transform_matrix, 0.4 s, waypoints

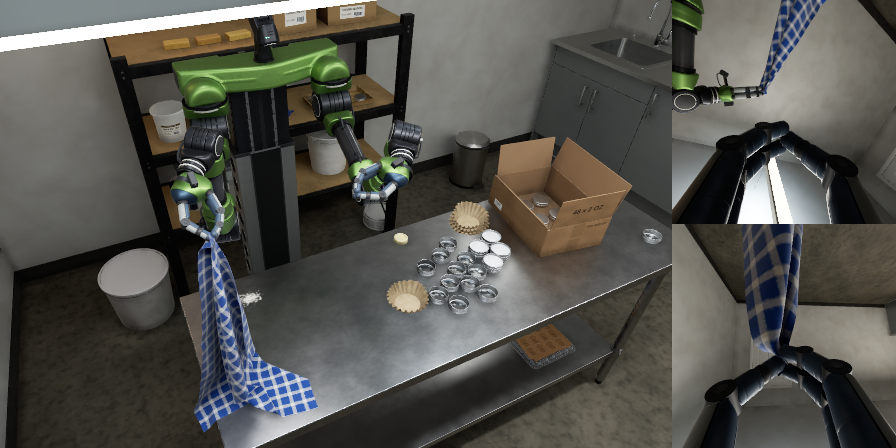R 736 -368 560, 87 8 -48, -13 99 -7, 0, tips 0 -8 144, 12 3 146, -12 4 147. L 737 -8 559, 25 -96 -10, 90 27 -34, 0, tips 0 5 145, 12 -3 146, -12 -4 146. Camera 1586 -471 1241, -70 33 -63, 43 90 0
right matrix: -0.473 -0.129 0.872 0.736 -0.124 0.989 0.079 -0.368 -0.872 -0.070 -0.484 0.560; gripper: 0.000; thumb: 0.000 -0.008 0.144; index: 0.012 0.003 0.146; middle: -0.012 0.004 0.147
left matrix: -0.351 0.901 0.255 0.737 0.001 0.272 -0.962 -0.008 -0.936 -0.338 -0.097 0.559; gripper: 0.000; thumb: 0.000 0.005 0.145; index: 0.012 -0.003 0.146; middle: -0.012 -0.004 0.146

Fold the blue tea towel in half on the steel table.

right matrix: -0.473 -0.129 0.872 0.736 -0.123 0.989 0.079 -0.367 -0.872 -0.070 -0.484 0.560; thumb: 0.000 0.004 0.138; index: 0.012 -0.006 0.141; middle: -0.012 -0.008 0.141
left matrix: -0.351 0.901 0.255 0.738 0.001 0.273 -0.962 -0.009 -0.936 -0.338 -0.097 0.558; gripper: 0.001; thumb: 0.000 0.003 0.144; middle: -0.012 -0.002 0.146
